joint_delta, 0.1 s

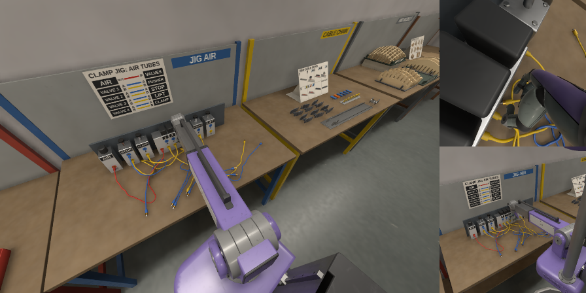R joints 15 84 201 -7 -77 96, 753 -181 65, 28 45 -85, -21 -83 -51, 11, tips 17 26 104, 18 69 105, 6 36 87, -9 31 78, -18 32 71. Torso joints 708. Base. Camera 17 118 838, 51 -45 -73, -66 -75 0

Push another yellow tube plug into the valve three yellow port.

R493506478452503436499t500500500i500499500m500501500r500500500l500500500 B500500500
